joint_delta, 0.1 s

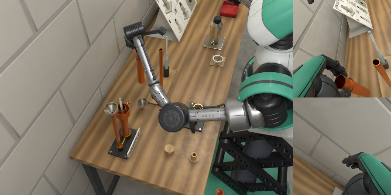R joints 97 44 -47 92 -116 104 -146, 565 -238 372, 0 0 -100, 100 0 0, 96, tips 15 -12 123, 21 106 124, 4 106 125, -13 107 122, -28 104 102. L joints 75 15 -41 83 67 -90 -13, 564 -6 222, 0 0 -100, -45 89 0, 25, tips 15 -26 124, 24 -66 125, 6 -66 125, -10 -41 57, -22 -41 52. Torso joints 230. Camera 185 830 1009, 26 -59 -76, -94 -35 -5

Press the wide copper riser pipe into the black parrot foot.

R500500500501500501501500 L480548536571565450460486t502484496i499508498m500508497r500498499l500500500
